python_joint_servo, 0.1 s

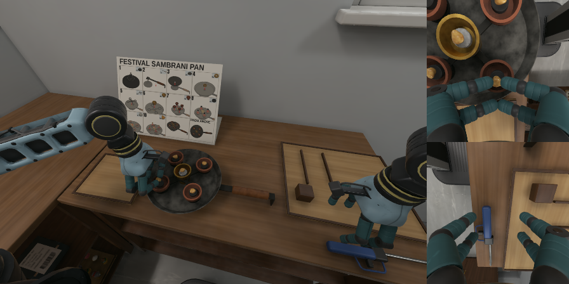R joints 65 74 -53 137 94 -103 59, 334 -247 105, 0 0 -100, 100 4 0, 66, tips 19 -41 132, 19 41 131, -19 41 131, -19 -41 131. L joints 67 79 -62 135 97 -89 53, 345 232 80, 0 -17 -99, -100 3 0, 8, tips 19 11 109, 19 -14 109, -19 -7 108, -19 7 108. Torso joints 550. Base. Head 12 45. Camera 132 17 493, 69 15 -71, 21 -98 0
right.servo_j([1.132, 1.290, -0.927, 2.394, 1.647, -1.804, 1.031])
right.gripper.move(0.066)
right.move_thumb(0.019, -0.041, 0.132)
right.move_index(0.019, 0.041, 0.131)
right.move_middle(-0.019, 0.041, 0.131)
right.move_ring(-0.019, -0.041, 0.131)
left.servo_j([1.164, 1.375, -1.075, 2.349, 1.684, -1.553, 0.925])
left.gripper.move(0.008)
left.move_thumb(0.019, 0.011, 0.109)
left.move_index(0.019, -0.014, 0.109)
left.move_middle(-0.019, -0.007, 0.108)
left.move_ring(-0.019, 0.007, 0.108)
torso.move(0.550)
base.move(0.000, 0.000, 0.000)
head.move(0.210, 0.784)

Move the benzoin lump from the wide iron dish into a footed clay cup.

right.move_middle(-0.019, 0.042, 0.131)
right.move_ring(-0.019, -0.042, 0.131)
left.servo_j([1.160, 1.372, -1.078, 2.348, 1.680, -1.550, 0.927])
left.gripper.move(0.005)
left.move_thumb(0.019, 0.009, 0.108)
left.move_index(0.019, -0.012, 0.108)
left.move_middle(-0.019, -0.006, 0.107)
left.move_ring(-0.019, 0.006, 0.107)
